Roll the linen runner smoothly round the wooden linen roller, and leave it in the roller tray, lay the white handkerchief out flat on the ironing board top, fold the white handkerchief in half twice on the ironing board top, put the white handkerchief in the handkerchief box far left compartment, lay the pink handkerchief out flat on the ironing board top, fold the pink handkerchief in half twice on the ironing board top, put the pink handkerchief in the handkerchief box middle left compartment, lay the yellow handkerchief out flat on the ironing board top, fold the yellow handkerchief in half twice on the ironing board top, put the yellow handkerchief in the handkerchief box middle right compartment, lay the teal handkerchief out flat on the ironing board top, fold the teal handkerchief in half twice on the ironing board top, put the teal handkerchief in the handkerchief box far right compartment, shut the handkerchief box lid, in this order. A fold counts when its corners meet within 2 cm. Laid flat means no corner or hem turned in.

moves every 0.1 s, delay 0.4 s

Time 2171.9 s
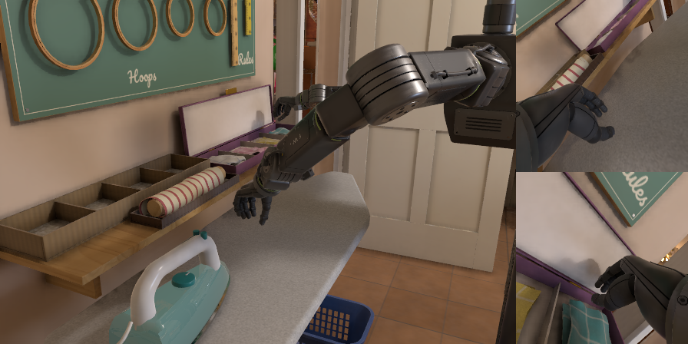C517 R516576670459583538440444557010t513528604i518551606m503551605r489551602l477553592e622548623 L497600490497599515560514421026t512480604i518441605m503441605r489441602l476440592e546517415

R501500499
hold
hold
R502501500
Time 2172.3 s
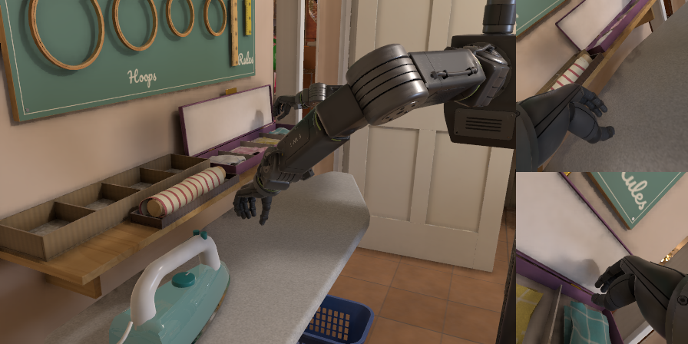C517 R515575669459583538440444557010t513528604i518551606m503551605r489551602l477553592e622548623 L497600490497599515560514421026t512480604i518441605m503441605r489441602l476440592e546517415

R502502502
R503503504
R503503506
R503503507500501500500
R503503507
R503503507
R503504507
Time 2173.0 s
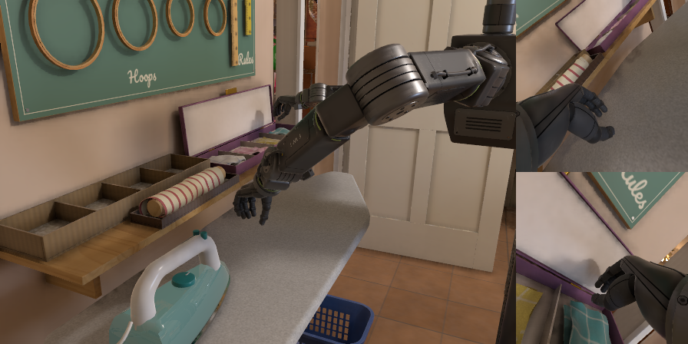C517 R516575670459583538440444557010t513528604i518551606m503551605r489551602l477553592e622548623 L497600490497599515560514421026t512480604i518441605m503441605r489441602l476440592e546517415

R504504507
R504504507500500501500
R504504507
R503503507501501501500
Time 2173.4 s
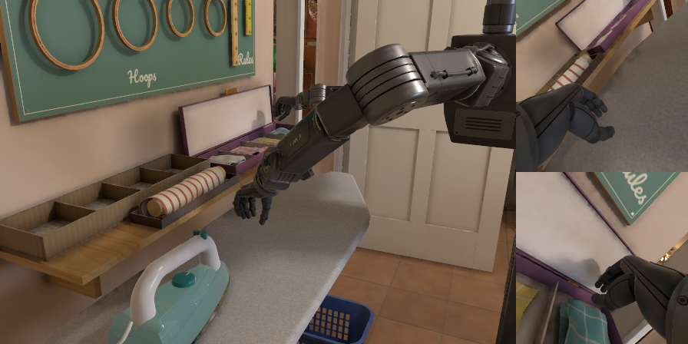C517 R516576672460583538440444557010t513528604i518551606m503551605r489551602l477553592e622548623 L497600490497599515560514421026t512480604i518441605m503441605r489441602l476440592e546517415

R503503507
R503504507
R504504507
R504504507
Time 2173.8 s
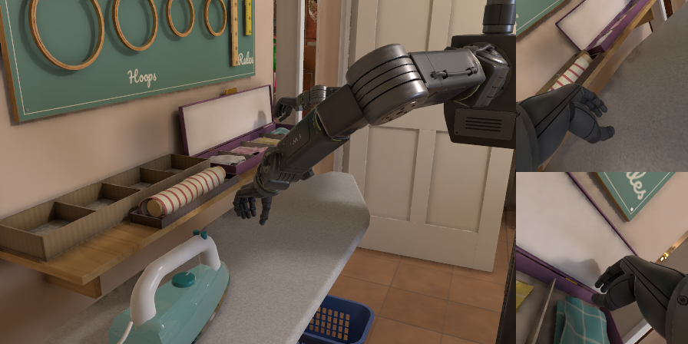C517 R517577674459583538440444557010t513528604i518551606m503551605r489551602l477553592e622548623 L497600490497599515560514421026t512480604i518441605m503441605r489441602l476440592e546517415

R504504507
R503504507
R503504507
R503504507
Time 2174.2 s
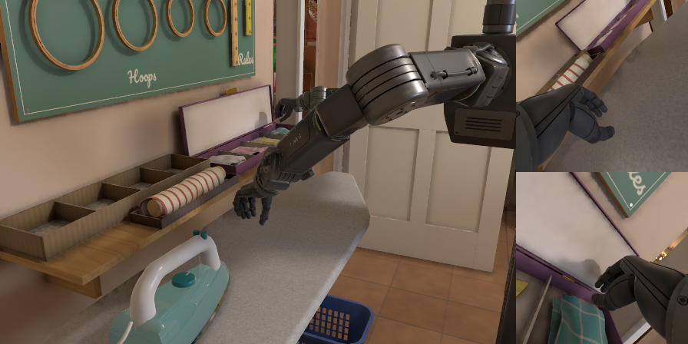C517 R518578677459582539441443557010t513528604i518551606m503551605r489551602l477553592e622549623 L497600490497599515560514421026t512480604i518441605m503441605r489441602l476440592e546517415

R504505508500501501500
R503504507
R503505507
R503504506
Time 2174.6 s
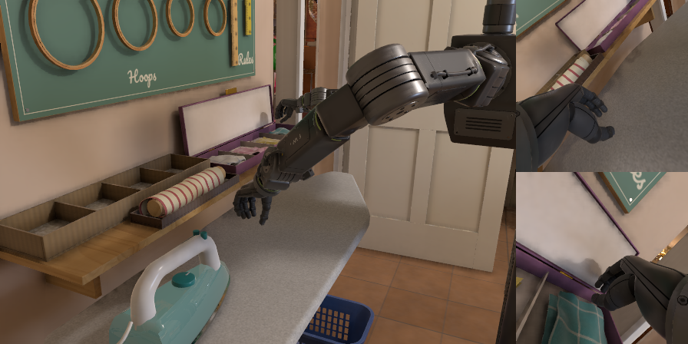C517 R519579679459582539441443557010t513528604i518551606m503551605r489551602l477553592e621549623 L497600490497599515560514421026t512480604i518441605m503441605r489441602l476440592e546517415

R502504506501501500500
R502504506
R502504506
R503504506
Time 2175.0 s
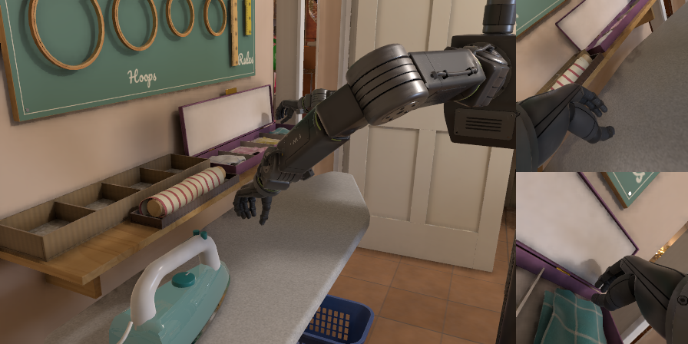C517 R519580681459582540442443558010t513528604i518551606m503551605r489551602l477553592e621549622 L497600490497599515560514421026t512480604i518441605m503441605r489441602l476440592e546517415

R503504505501500501500
R503505505
R503505505501501501500
R503505505
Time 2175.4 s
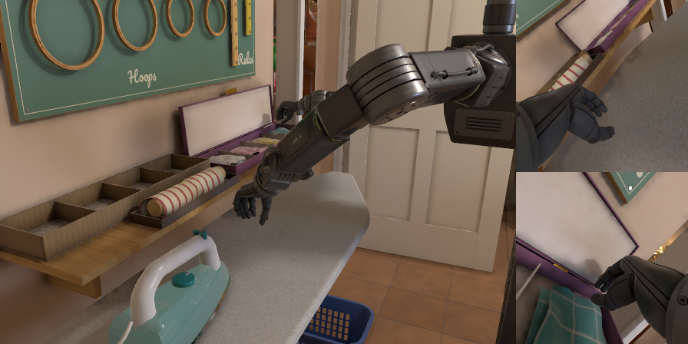C517 R520582683459582541442443558010t513528604i518551606m503551605r489551602l477553592e620549622 L497600490497599515560514421026t512480604i518441605m503441605r489441602l476440592e546517415

R503505505
R503506505
R503507504
R503507503
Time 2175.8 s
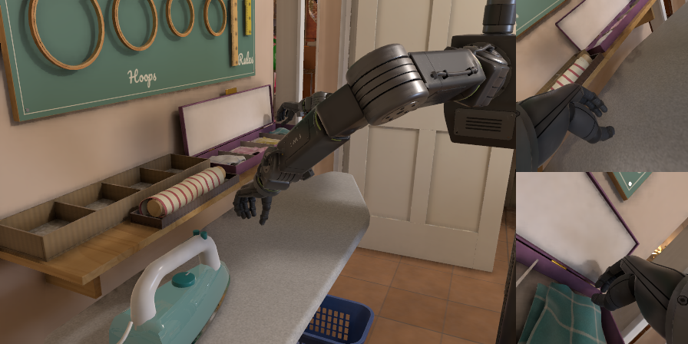C517 R520583685459581541443442558010t513528604i518551606m503551605r489551602l477553592e619550621 L497600490497599515560514421026t512480604i518441605m503441605r489441602l476440592e546517415

R503507503
R503507503
R502508503
R501508501
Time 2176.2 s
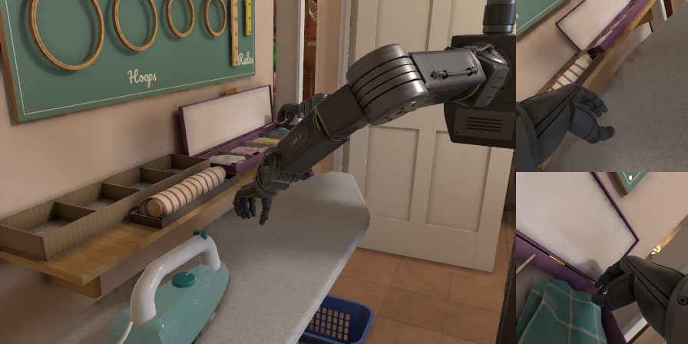C517 R521585686459581542443441558010t513528604i518551606m503551605r489551602l477553592e618550621 L497600490497599515560514421026t512480604i518441605m503441605r489441602l476440592e546517415

R501508501
R501508500
R501508500
R501507499
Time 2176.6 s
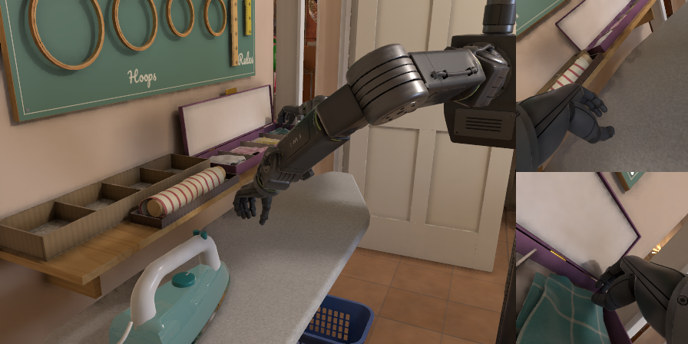C517 R521587687459581542443441558010t513528604i518551606m503551605r489551602l477553592e617550620 L497600490497599515560514421026t512480604i518441605m503441605r489441602l476440592e546517415

R501506500
R501505499
hold
R500502497
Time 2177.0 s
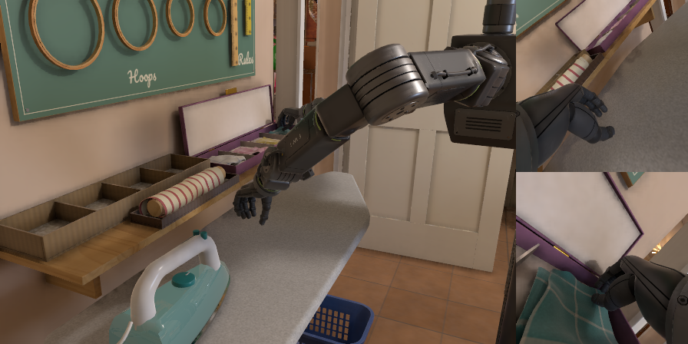C517 R521589687459581542443441558010t513528604i518551606m503551605r489551602l477553592e616551619 L497600490497599515560514421026t512480604i518441605m503441605r489441602l476440592e546517415

R500501496
R499501494
R499501494
R500501493t501498501
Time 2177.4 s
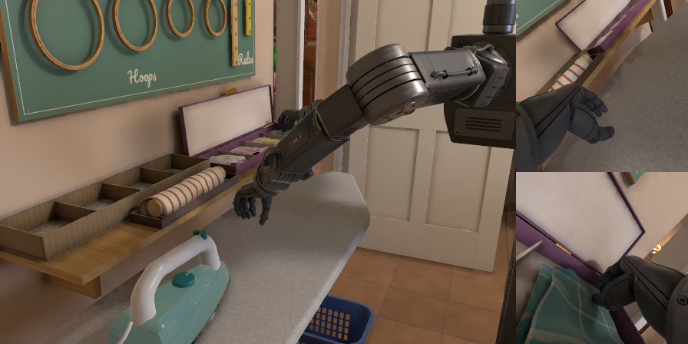C517 R521590687459581542443441558010t512529604i518551606m503551605r489551602l477553592e615552618 L497600490497599515560514421026t512480604i518441605m503441605r489441602l476440592e546517415

R501501494
R501501494t501497501
R501501495e504500503
R501499495t501496501e504499503
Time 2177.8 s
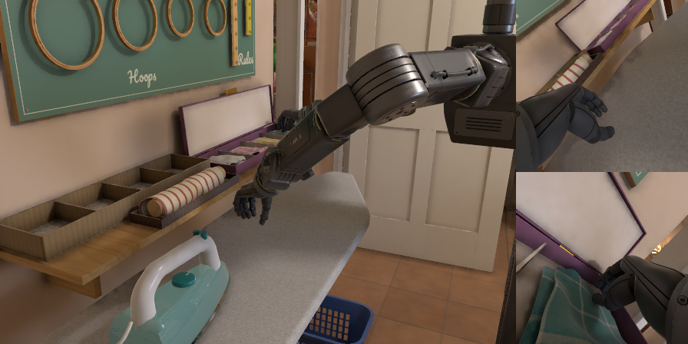C517 R521590686459581542443441558009t512530604i518551606m503551605r489551602l477553592e616552618 L497600490497599515560514421026t512480604i518441605m503441605r489441602l476440592e546517415

R501496497e504498504
R501494497t501496501e504498504
R501493499t501497500e504497504
R502492499t500500499e504497504
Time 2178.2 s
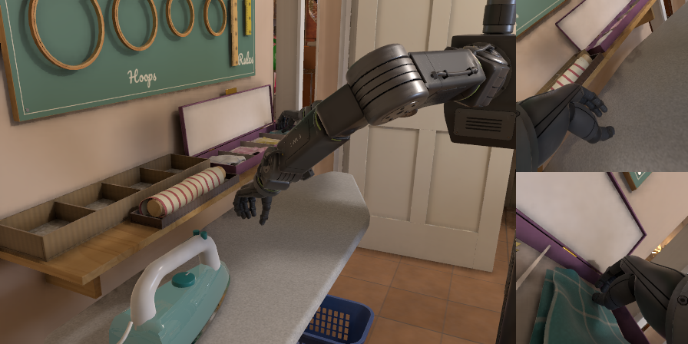C517 R520590684459581542443441558009t512530604i518551606m503551605r489551602l477553592e617553618 L497600490497599515560514421026t512480604i518441605m503441605r489441602l476440592e546517415

R502492499t499502499e504497504
R502491499e504497504
R501492498e503497503
R501492497e503497503
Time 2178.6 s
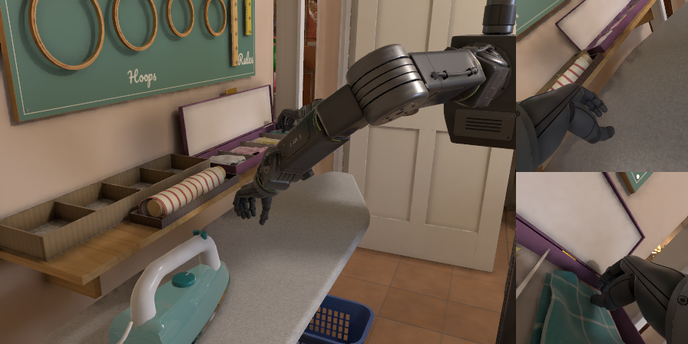C517 R520589683459581542443441558013t513526605i518551606m503551605r489551602l477553592e618553619 L497600490497599515560514421026t512480604i518441605m503441605r489441602l476440592e546517415

R500492497500500501500
R500492496
R500493496
R500493495
